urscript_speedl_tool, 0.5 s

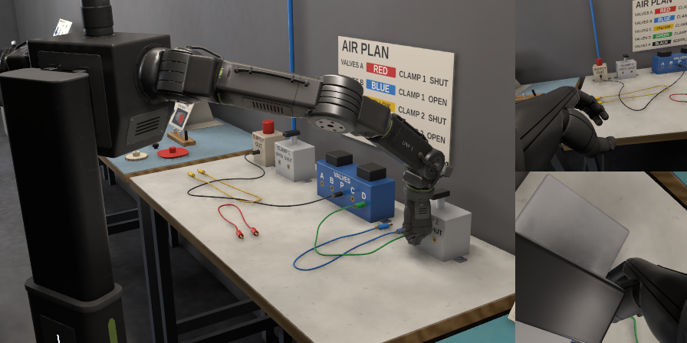R 329 638 1404, -22 72 66, 16 69 -70, 7, tips 10 29 105, 20 49 107, 5 48 106, -8 36 47, -18 35 43. L -473 536 1874, 51 81 -30, -69 18 -70, 24, tips 13 -21 104, 20 -58 105, 6 -58 105, -8 -34 55, -18 -33 50. Base. Camera 688, -1 32 95, 100 5 0

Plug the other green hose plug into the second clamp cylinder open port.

speedl(in_tool([0.011, -0.004, 0.002, 0.00, 0.00, 0.00]), a=5) # right
rq_move(255) # right
set_thumb([0.000, 0.002, -0.001]) # right
set_index([0.000, 0.000, 0.000]) # right
set_middle([0.000, 0.000, 0.000]) # right
set_ring([0.000, 0.000, 0.000]) # right
set_little([0.000, 0.000, 0.000]) # right
speedl(in_tool([0.000, 0.002, -0.001, 0.00, 0.00, 0.00]), a=5) # left
rq_move(178) # left
set_thumb([0.000, 0.000, 0.000]) # left
set_index([0.000, 0.000, 0.000]) # left
set_middle([0.000, 0.000, 0.000]) # left
set_ring([0.000, 0.000, 0.000]) # left
set_little([0.000, 0.000, 0.000]) # left
set_base([0.000, 0.000, 0.000])
